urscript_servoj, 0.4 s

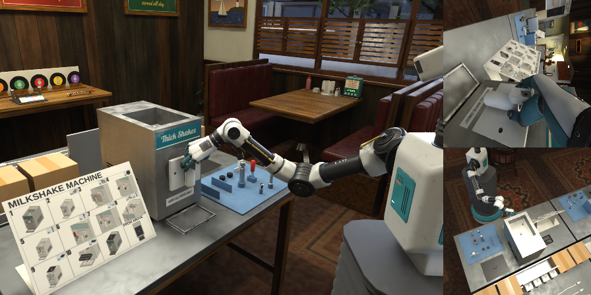R joints 43 32 86 40 -74 -66, 648 -441 236, 52 -42 -75, 63 77 0, 32, tips 16 22 124, 25 70 125, 7 68 125, -10 43 56, -22 42 51. Torso joints 336. Base. Camera 490 688 759, 3 -93 -36, -100 -4 3
servoj([0.7493, 0.5512, 1.5001, 0.6944, -1.2950, -1.1472])
rq_move(170)
set_thumb([0.016, 0.022, 0.124])
set_index([0.025, 0.070, 0.125])
set_middle([0.007, 0.068, 0.125])
set_ring([-0.010, 0.043, 0.056])
set_little([-0.022, 0.042, 0.051])
set_torso([0.336])
set_base([0.000, 0.000, 0.0000])

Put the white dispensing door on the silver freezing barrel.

servoj([0.7794, 0.5467, 1.4530, 0.6942, -1.2863, -1.1744])
rq_move(209)
set_thumb([0.019, 0.057, 0.112])
set_index([0.022, 0.051, 0.120])
set_middle([0.006, 0.052, 0.119])
set_ring([-0.011, 0.042, 0.056])
set_little([-0.021, 0.042, 0.051])
